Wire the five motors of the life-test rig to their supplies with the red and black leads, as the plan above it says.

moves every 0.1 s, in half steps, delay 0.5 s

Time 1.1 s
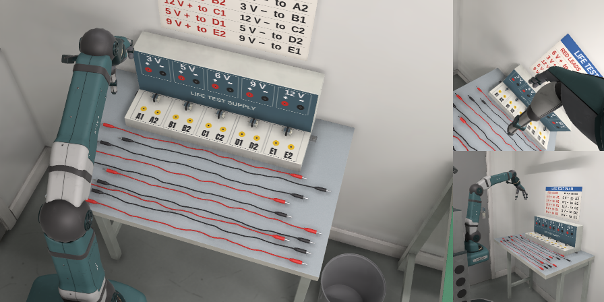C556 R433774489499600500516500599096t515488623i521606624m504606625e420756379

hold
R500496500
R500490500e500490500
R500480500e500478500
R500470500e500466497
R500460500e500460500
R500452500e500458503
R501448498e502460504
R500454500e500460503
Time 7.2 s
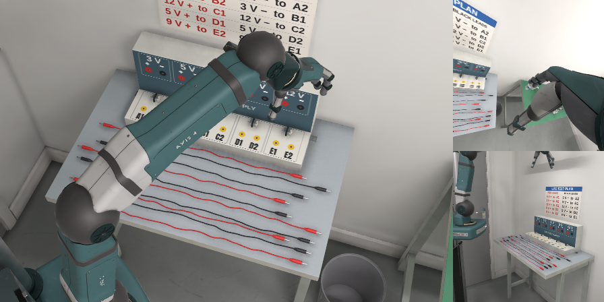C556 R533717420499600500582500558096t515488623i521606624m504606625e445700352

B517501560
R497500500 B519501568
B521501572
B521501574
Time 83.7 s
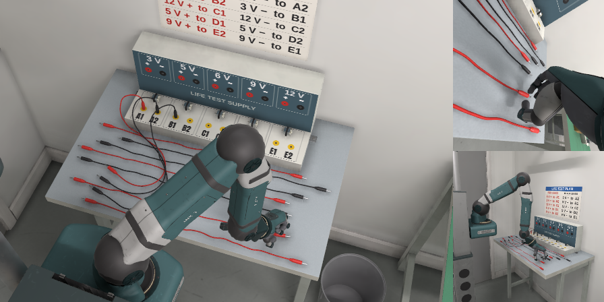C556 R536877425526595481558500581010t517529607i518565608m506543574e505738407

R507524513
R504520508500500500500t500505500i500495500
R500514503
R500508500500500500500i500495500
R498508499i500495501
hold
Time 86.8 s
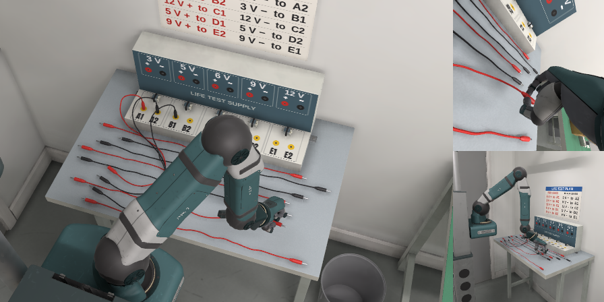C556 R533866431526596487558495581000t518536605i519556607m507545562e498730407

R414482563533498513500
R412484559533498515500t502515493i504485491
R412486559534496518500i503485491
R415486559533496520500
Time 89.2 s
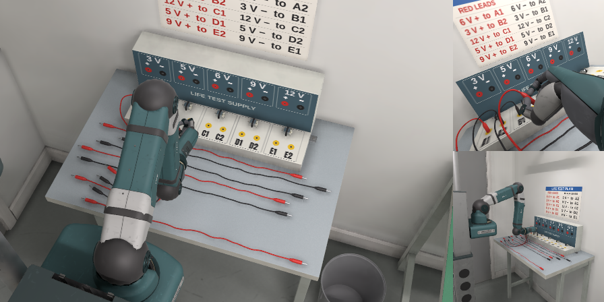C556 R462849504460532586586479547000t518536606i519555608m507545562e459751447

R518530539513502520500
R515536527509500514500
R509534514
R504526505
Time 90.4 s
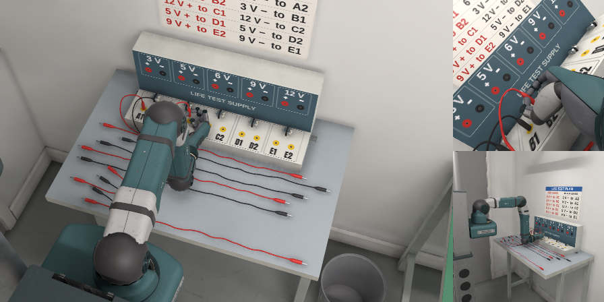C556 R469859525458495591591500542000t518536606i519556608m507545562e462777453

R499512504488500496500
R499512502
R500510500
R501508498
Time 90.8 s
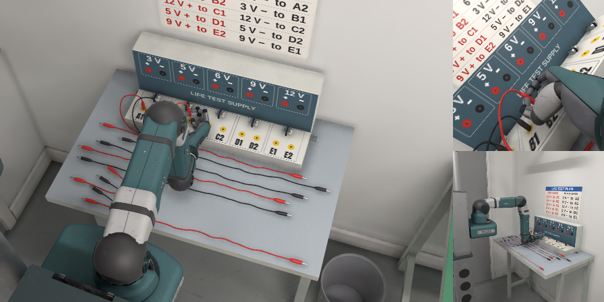C556 R469859525458496591591500542000t518536606i520556608m507545562e462777453

R501506496497500500500
R502508494496500499500t501506498i501491494
Rt500508497i501490493
Rt500510495i501488491
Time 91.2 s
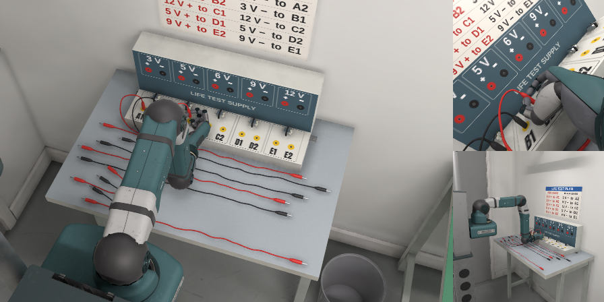C556 R469862526458503591591501542000t518536606i520556608m507545562e462776453

R500506497498500499500t500512494i501487490
Rt500513493i501486489
Rt501514493i502484488
Rt501511495i502488491
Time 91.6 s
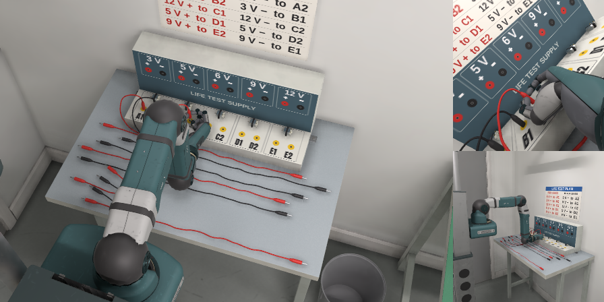C556 R469863525458504591591501542000t519536606i520555608m507545562e462776453

Rt501508497i502490493
Rt500505498i501492494
R500502500497500500500t501507497i502491493
R500506500491500496500t501510495i503488491
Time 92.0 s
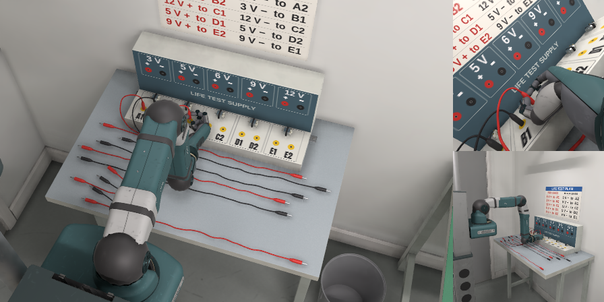C556 R469864525458505591591500542000t518536606i519555608m507545562e462776453

R501508498484500491500t501512494i503487490
R501510498480498490500t501514493i503485489
R500510497480498490500t501511495i503488492
R500506497485498493500t500504498i501496497
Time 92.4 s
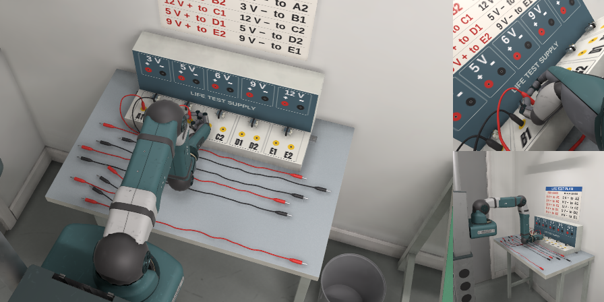C556 R469864525458505591591501542000t518536606i519555608m507545562e462776453

R501500498494500498500t500499500i500501500
R500484500t500496500i500503499
R499468502t500495500i500505500
R499472502t500496500i500504500
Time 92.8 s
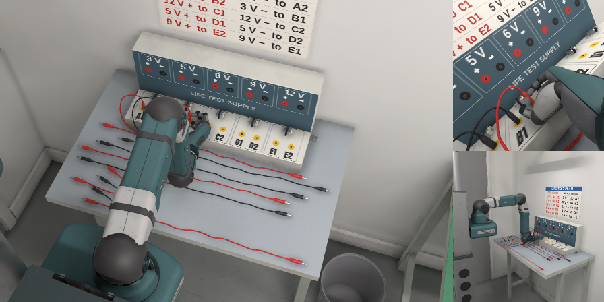C556 R469865525459518589591500542000t518536606i519556608m507545562e462773452

Rt499504500i500496500m500498512
R500500503t499505500i500495500
R500502503i500495500
R500502500t500503500i501495500
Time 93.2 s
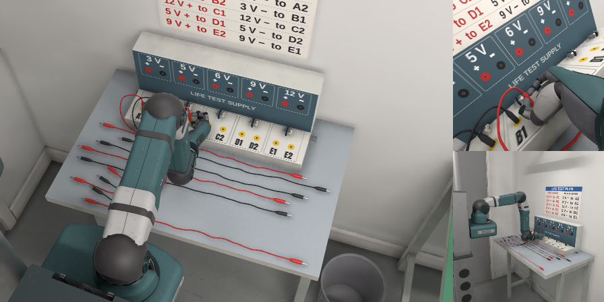C556 R469864525459523588591500542004t518533606i519558607m507545562e462769452

R500504500t500497500i501495500
R500506500t500500498i500498498
R498508499t501509495i502492494m500500498
R498512499t502516492i503487491m500500497
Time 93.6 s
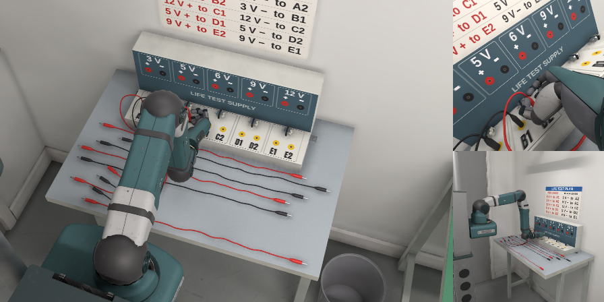C556 R469861525459522588591500542000t518535606i519556608m507543573e462766451

R500518500t502518491i503484490m500500497
R500522500i501485490m500500497
R500524500i503484489m500500497
Rt501517491m500500497
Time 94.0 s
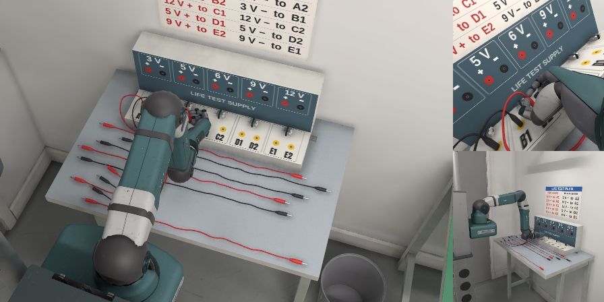C556 R469862525459522588591500542000t518534606i519553607m507543574e462766451

R501520498
R501518498t500511495i502491493m499500500
R501516498t499500499i500503498m500499503
R501512498t498493501i498512500m500500505
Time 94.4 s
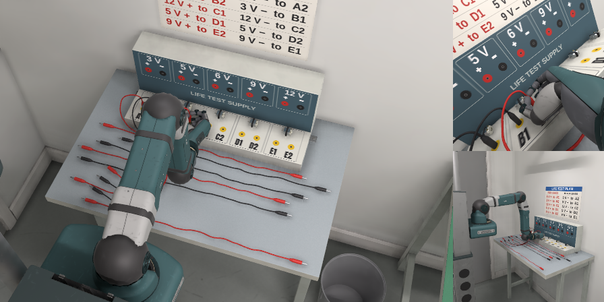C556 R469864525459522588591499543000t519537605i519553607m507544570e462768452

R501508498t497491502i498513500m500500505
R500494500t497492502i498511501m500500502
R500486500t499495501i499504500m500500502
R500490500t500499500
R500496500i500499500
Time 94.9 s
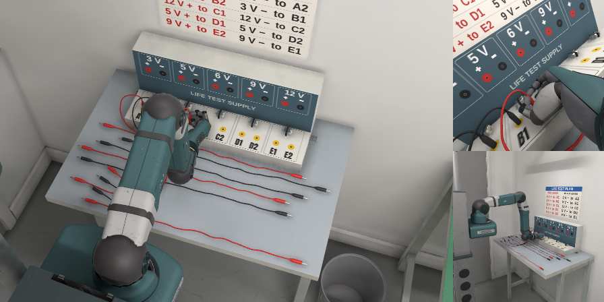C556 R469864525459522588591500542000t520536605i519555607m506543570e462769452

hold
hold
hold
R509494484498502499500t500502500i500499500
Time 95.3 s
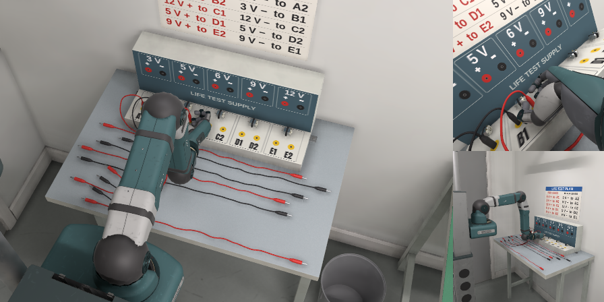C556 R470863525459523588591500542014t517527607i517567607m506543574e462768452

R517488468498504496500t501505498i501496498m500500498
R530488455493506490500t500502499i500498499m500501500
R539492449486506482500t501505498i501495498m500500498
R543492450481504475500t500498501i500501501m500500501
R541494453481502473500
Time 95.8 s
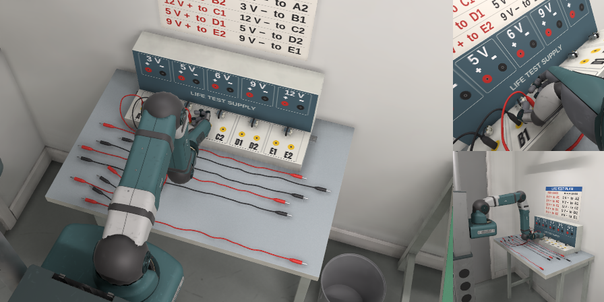C556 R470863524459523588591500542013t517527606i517566608m506543574e462767452

R541498456478502473500
R542502459475502473500
R543502460475500473500
R543502460475500473500
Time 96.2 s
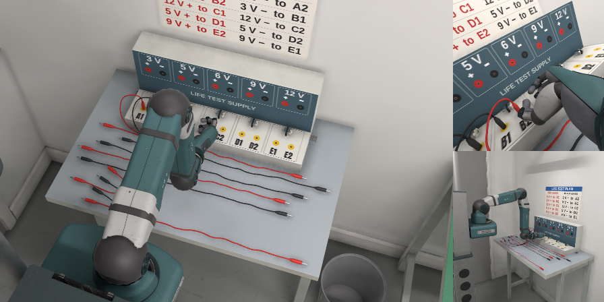C556 R477861514465533588592494539006t518532605i518562606m507543573e466762449

R544502458474498475500
R546502457474498475500
R546502460473498477500
R545500461474496478500
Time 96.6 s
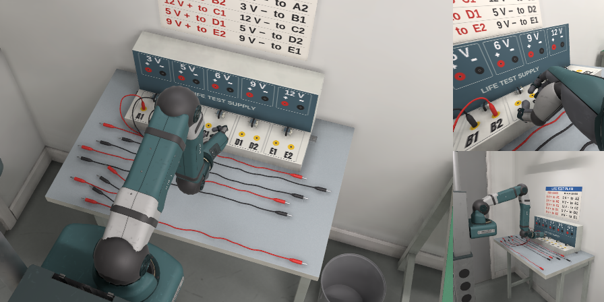C556 R486862504475554580590482540010t517529606i518565607m507543574e472754445

R542500459473496479500
R544500456471494478500
R544502456470494480500
R546504457470492480500
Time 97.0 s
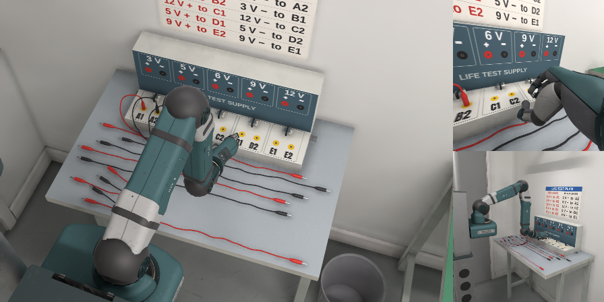C556 R496863495486572568585474545011t517529606i518565607m507543574e477747439

R547504455469492481500
R548504454471492483500
R548504454469490484500
R548506454468488486500
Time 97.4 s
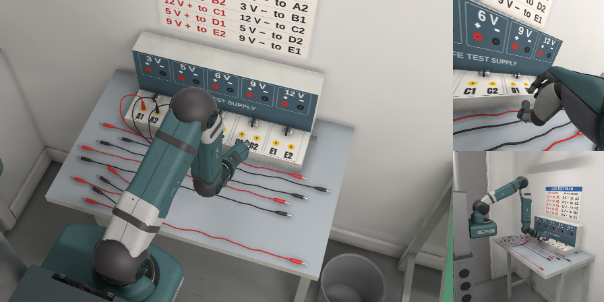C556 R505864485497586551579471554011t517529606i518565607m507543574e481741433

R550506455468488486500
R551506456470488487500
R552506454468486489500
R552508452470486490500
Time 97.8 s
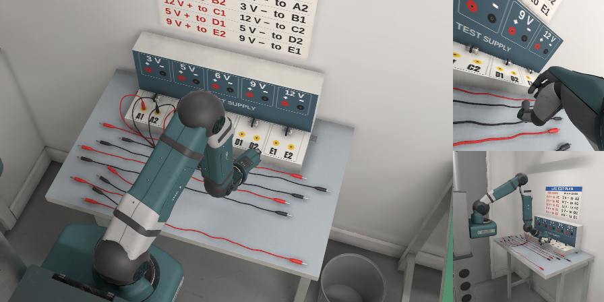C556 R515865475506595531571474565011t517529606i518565607m507543574e485736427

R548514454472486491500
R542522459475486493500
R530532470482490497500
R519540482488494499500
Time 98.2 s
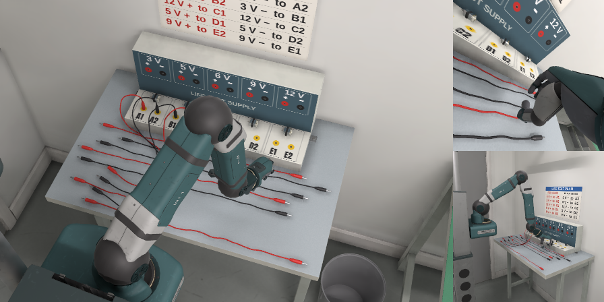C556 R526867464514599509562484577011t517529606i518565607m507543574e489733421

R510536490
R504526495
hold
R500504500
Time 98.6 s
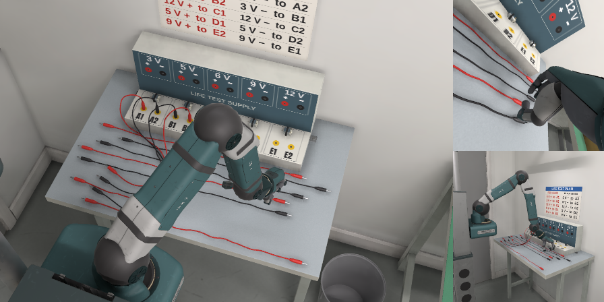C556 R535870455519598491553497584011t517529606i518565607m507543574e494734417

hold
hold
hold
R508512509502504501500
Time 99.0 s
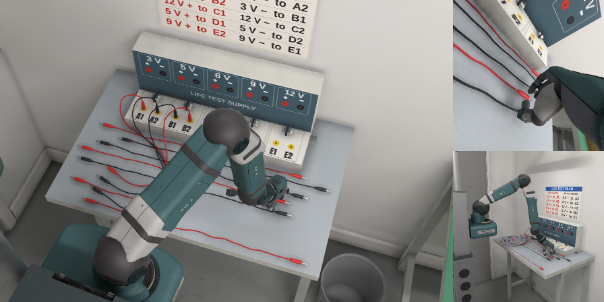C556 R537877453520597488552500585011t517529606i518565607m507543574e498739418

R514524518502506504500
R512526514502504504500
R507520508t500505500i500496500
R502514501
R500508503i500496501
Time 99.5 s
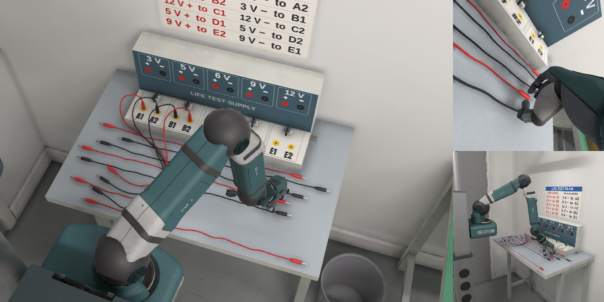C556 R537878453520597488552500585011t517529606i518565607m507543574e498740418

Ri500496501
R498508499t500502500i500496501
Rt500502500i500496501
R495508496t500503500i500496501
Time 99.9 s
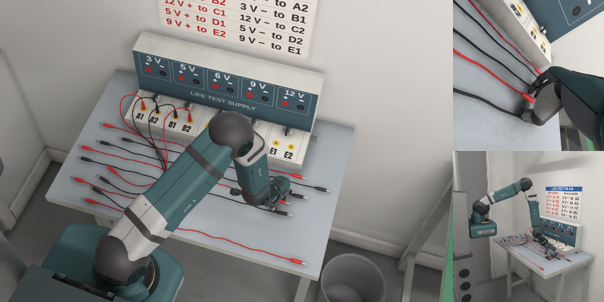C556 R539882455518598489555500584008t518531606i518563607m507543574e500745420

Rt500503500i500496501
Rt501502499i501497499
Rt501508495i501491495m500500497
Rt502514492i503486492
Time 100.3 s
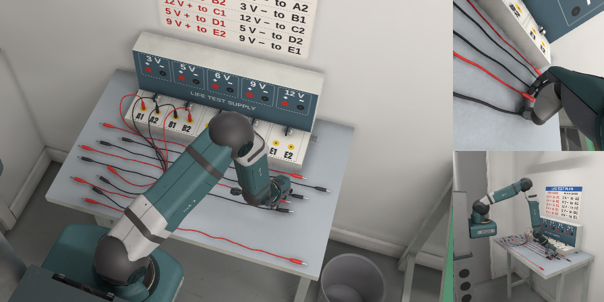C556 R540882456518598489555499584003t517534606i518560607m507543574e501745420

Rt502515492i503485492m500500497
Rt502513493m500500497
Rm500500497
Rm500500497
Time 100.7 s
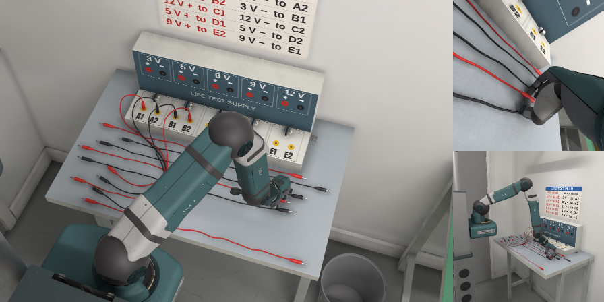C556 R540882456518598489555499584000t518535606i518558607m507543574e500745420

Rm500500497
hold
Rm500500497
hold
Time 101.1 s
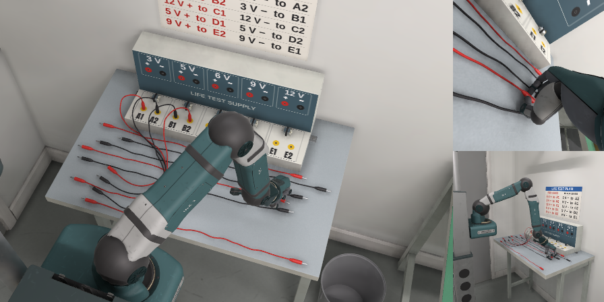C556 R540882456518598489555499584000t518538605i519558607m507543570e500745420

R498506496
R498500496m500501498
R497488498
R498468499
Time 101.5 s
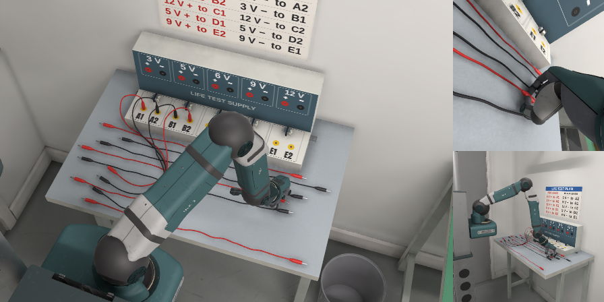C556 R540882456518598489555499584000t518538605i519558607m507543566e500745420

R496446502503502500500t501509495i502488494m500501499
R482426507509506502500t500505497i501492496m500501499
R467418517516510502500t500505498i501493497
R451434525525514504500t500506497i501492496
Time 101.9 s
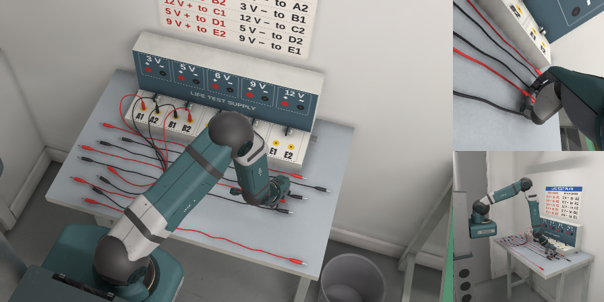C556 R539882456517598489555500584000t518538605i519557607m507544564e500745420

R441458531531516506500t501509496i502491495
R439474534534514508500t501510495i502489494
R437482533534514508500t501512494i502488493
R439486531534512511500t501513493i503487492
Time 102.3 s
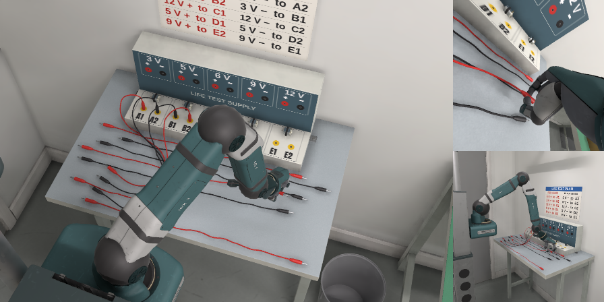C556 R537869457517598493557496582000t518537605i518557608m507545562e496736417

R440486532535512514500t502515491i502485490
R440486532535510514500
R439486531535508514500
R439488531533506515500
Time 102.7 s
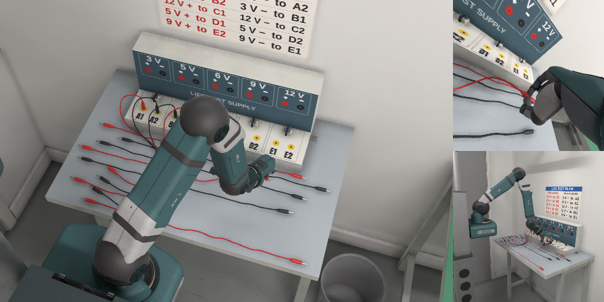C556 R524860464513598514566481573000t518537605i518557608m507545562e488729417

R440488532534504518500
R440488532533504520500
R441490531533502520500
R443490529533500520500
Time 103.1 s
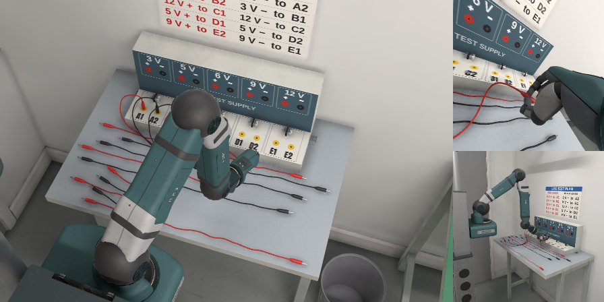C556 R512857472506592538574470560000t518537605i519556608m507545562e483730422

R443490529531500521500
R444490530532498524500
R447490533531498526500
R453492535529498525500
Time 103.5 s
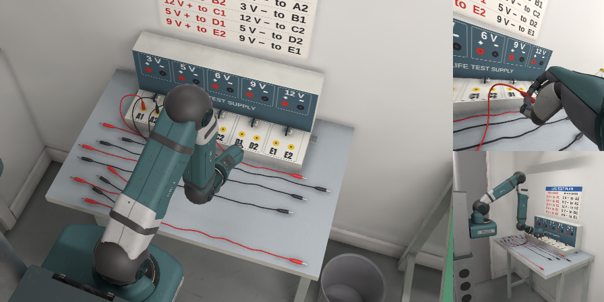C556 R497853480495578562581467549000t518537605i519556608m507545562e478735430

R459494537529498525500t502513493i503487492
R471496541528498526500t502512494i503488493
R482500544528500526500t502508497i502492496
R492504550528500526500t501507497i501493496
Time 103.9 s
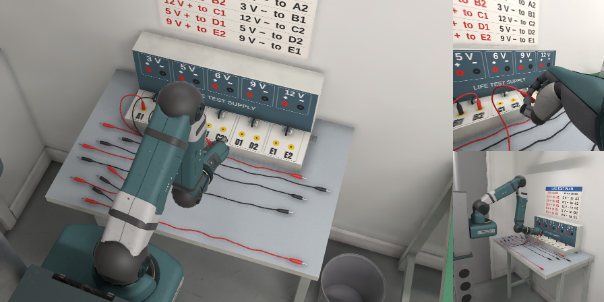C556 R487850487484562577585470542000t518537605i519556608m507545562e474740436

R503506555527500528500
R514510558525502527500
R518514559525502527500t501509496i502491495
R521520559523502525500t501511495i502490494
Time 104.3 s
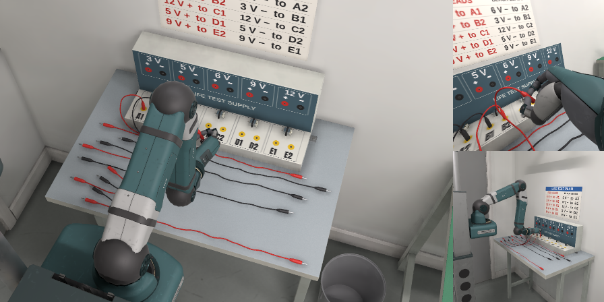C556 R479848496473541587590478538000t518537605i518556608m507545562e470747442

R520526553520500523500t502512494i503488493
R518534542517500518500t502514492i503487491
R515540527513500513500t502515491i503485490
R510536513t502516491
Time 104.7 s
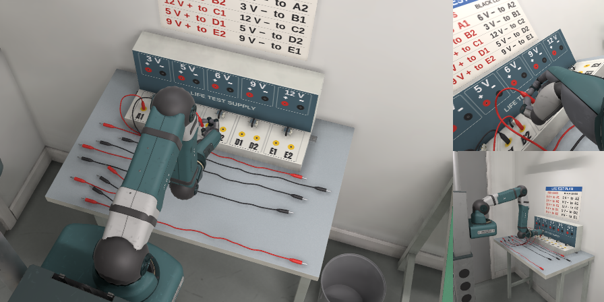C556 R480849508468516593594489534000t518537606i518556608m507545562e469757447

R508526503
R503514500t502511494i502488493
R503506500499500502500t501507496i501492495
hold
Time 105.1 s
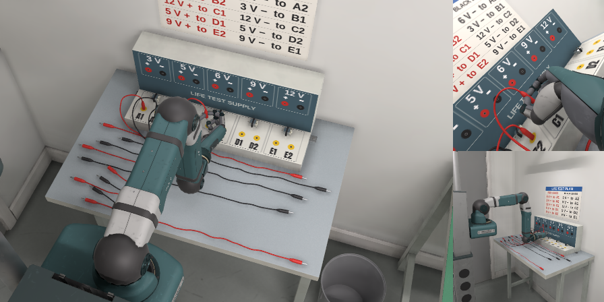C556 R483854519467497594594499533000t518537606i518556608m507545562e470770450

Rt501507496i502493496
hold
hold
hold
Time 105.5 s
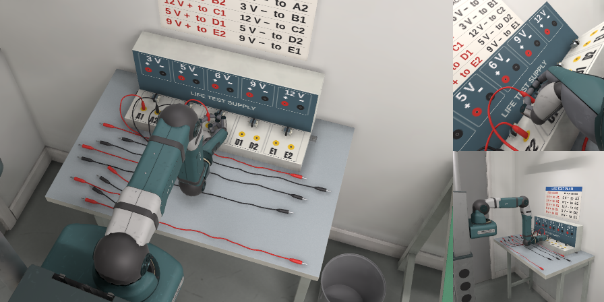C556 R484859520467495594595500533000t518537606i518556608m507545562e470777451

R499506502488500503500
R499514502480500507500
R499514502486500505500t501508496i500492495
R500514500494500501500t501507496
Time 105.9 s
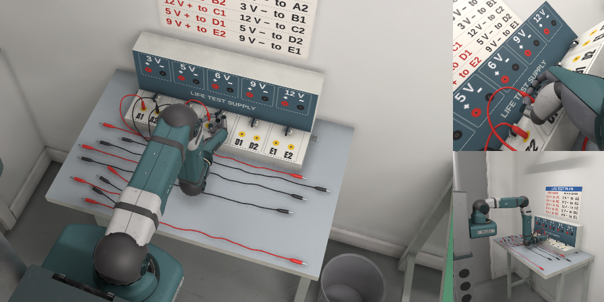C556 R484859520468495594595500532000t518537606i520557608m507545562e470777451

R500512500i501492496
R500508500
R500504497494500498500i501493496
R501504496490500497500
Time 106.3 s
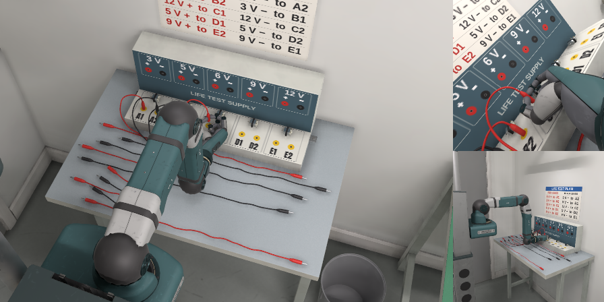C556 R484861520468502595594506532000t518537606i520557608m507545562e470774450

hold
R501504498
R501502498498500499500t501508496i502492495
Rt501510495i502490494m500500501
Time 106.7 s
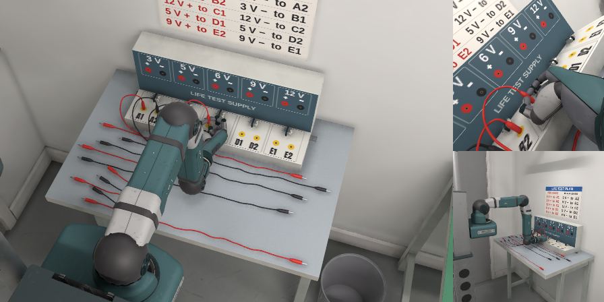C556 R484864520467504594594506532000t519537606i519557608m507545562e470775451

Rt501511494i502489493
Rt501508496i502492495
Rt501509495i502491495
Rt501511494i502489494
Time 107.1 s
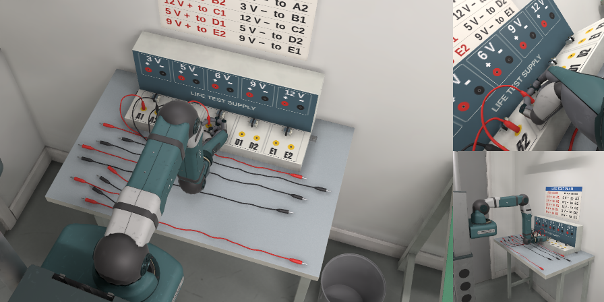C556 R484864520468508594595507532000t519537606i518557608m507545562e470774450

R500500500498500499500t501508496i501492495m500500499
R500504500490498493500t501509495i502491494
R500508500483498487500t501511494i502489493
R500510500478496483500t501513493i503487492
R500510500478496483500t501511494i502490494
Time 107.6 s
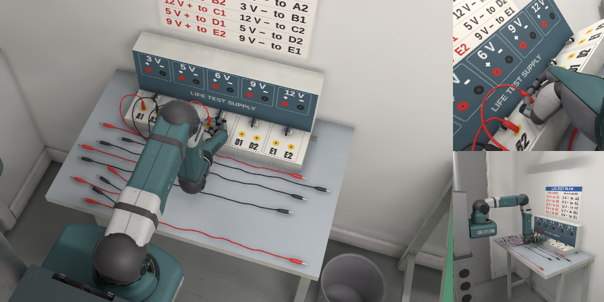C556 R484864520468509594595506532000t519537606i519557608m507545563e470773450

R501506498484498491500t500504498i501496498
R501500498t499499500i500501500
R500484500t499496501i500503500
R500468503t499495501i499505500
